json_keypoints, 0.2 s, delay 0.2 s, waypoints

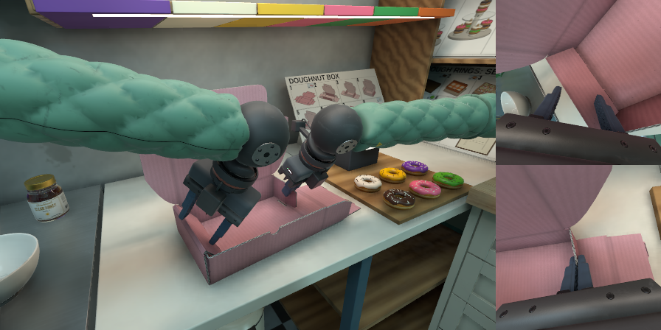R 662 -190 45, 55 3 -83, 6 -100 0, 2. L 618 50 74, 44 31 -84, -70 -46 -54, 59. Base. Camera 246 170 354, 78 -47 -40, -53 -85 -4
{"right": {"points": [595.6, -194.0, 144.4, 661.3, -178.8, 44.6, 662.6, -200.9, 44.6]}, "left": {"points": [565.9, 12.6, 175.5, 590.5, 31.7, 53.0, 646.4, 68.5, 95.7]}, "base": [0.0, 0.0, 0.000]}

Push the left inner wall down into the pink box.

{"right": {"points": [596.3, -193.5, 144.8, 661.6, -180.7, 44.5, 662.6, -200.6, 44.6]}, "left": {"points": [559.8, 16.6, 173.2, 586.5, 34.4, 50.9, 649.6, 56.8, 93.8]}, "base": [0.0, 0.2, 0.000]}
